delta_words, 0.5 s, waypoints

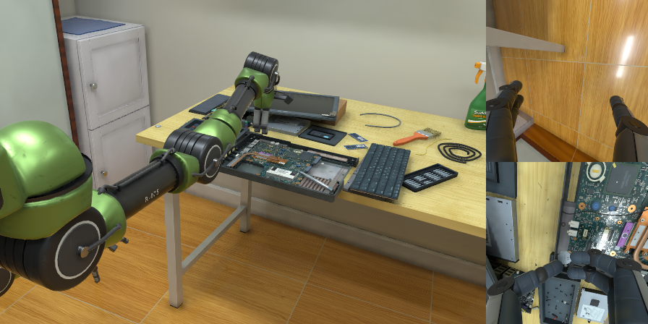R 76 511 1241, 3 99 16, -21 17 -96, 7, tips 0 -14 129, 12 13 131, -12 7 130. L -404 956 1175, 22 88 42, -41 48 -78, 126, tips 0 75 145, 12 -74 147, -12 -74 147. Camera 1314, 1 45 89, 100 -3 0

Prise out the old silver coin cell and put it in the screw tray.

R left 93 down 9 away 69 tipaway 8 ccw 10 tipright 1 close 7t500502499i500497498m500500500 L right 1 near 1 tipaway 0
